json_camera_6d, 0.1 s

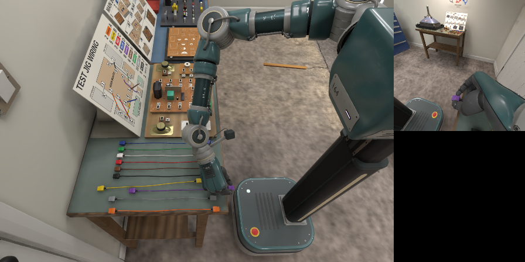R 109 188 784, 51 48 71, 2 82 -57, 4, tips 16 33 125, 16 59 125, 7 45 64, -10 43 57, -22 42 51. Base. Camera 1550, 1 -57 -82
{"arm": {"position": [0.109, 0.188, 0.784], "rotation": [0.859, -0.309, -0.408, 0.024, 0.820, -0.572], "gripper": 0.004, "thumb": [0.016, 0.033, 0.125], "index": [0.016, 0.059, 0.125], "middle": [0.007, 0.045, 0.064], "ring": [-0.010, 0.043, 0.057], "little": [-0.022, 0.042, 0.051]}, "base": [0.000, 0.000, 0.000]}

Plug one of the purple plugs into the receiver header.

{"arm": {"position": [0.115, 0.191, 0.788], "rotation": [0.876, -0.293, -0.383, 0.025, 0.820, -0.572], "gripper": 0.000, "thumb": [0.017, 0.042, 0.123], "index": [0.017, 0.051, 0.123], "middle": [0.007, 0.045, 0.064], "ring": [-0.011, 0.042, 0.056], "little": [-0.021, 0.041, 0.052]}, "base": [0.000, 0.000, 0.000]}
